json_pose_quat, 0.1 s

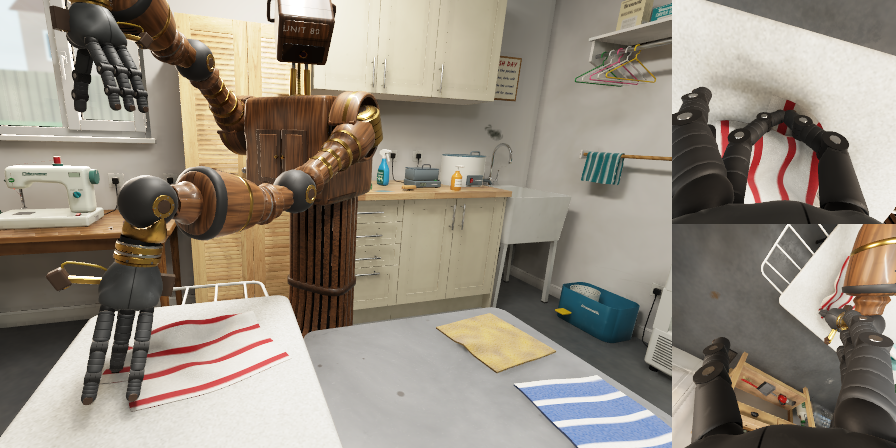R 675 14 1268, 0 0 -100, 0 100 0, 126, tips 0 -75 145, 23 74 147, 0 74 147, -23 74 147. L 801 193 899, 27 -6 -96, -55 -83 -10, 0, tips 0 8 144, 23 -85 142, 0 -4 146, -23 -90 139. Camera 1037 668 1220, -86 -45 -24, -47 88 3
{"right": {"position": [0.675, 0.014, 1.268], "rotation": [0.000, 0.000, -1.000, 0.000], "gripper": 0.126, "thumb": [0.000, -0.075, 0.145], "index": [0.023, 0.074, 0.147], "middle": [0.000, 0.074, 0.147], "ring": [-0.023, 0.074, 0.147]}, "left": {"position": [0.801, 0.193, 0.899], "rotation": [0.012, -0.946, 0.292, -0.139], "gripper": 0.000, "thumb": [0.000, 0.008, 0.144], "index": [0.023, -0.085, 0.142], "middle": [0.000, -0.004, 0.146], "ring": [-0.023, -0.090, 0.139]}}

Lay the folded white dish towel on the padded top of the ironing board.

{"right": {"position": [0.676, 0.014, 1.267]}, "left": {"position": [0.802, 0.193, 0.897], "thumb": [0.000, -0.007, 0.137], "index": [0.023, -0.079, 0.145], "middle": [0.000, 0.018, 0.132], "ring": [-0.023, -0.084, 0.143]}}
